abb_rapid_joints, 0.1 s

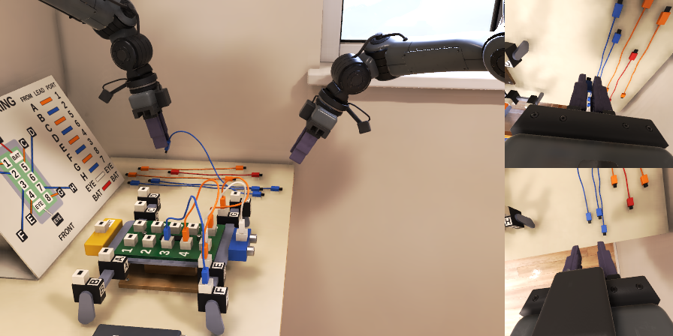R joints 22 17 -49 81 -59 -35 17, 382 30 113, 0 50 -87, 100 0 0, 31. L joints 30 60 -59 90 -61 -12 15, 382 341 129, 0 -25 -97, 100 0 0, 13. Torso joints 662. Base. Camera -647 6 504, 92 11 -38, 12 -99 0
T_ROB_R: MoveAbsJ [21.7,16.7,-49.4,81.2,-59.3,-35.0,17.4], vmax, fine, tool0;
T_ROB_R: g_MoveTo 31.0;
T_ROB_L: MoveAbsJ [29.7,59.6,-59.0,90.4,-60.6,-12.3,15.4], vmax, fine, tool0;
T_ROB_L: g_MoveTo 12.9;
Set_torso [662.2];
Set_base [0.0,0.0,0.0];

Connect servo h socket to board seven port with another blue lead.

T_ROB_L: MoveAbsJ [29.0,60.9,-57.3,92.2,-60.3,-7.4,15.7], vmax, fine, tool0;
T_ROB_L: g_MoveTo 0.0;
Set_base [-0.2,0.0,0.0];
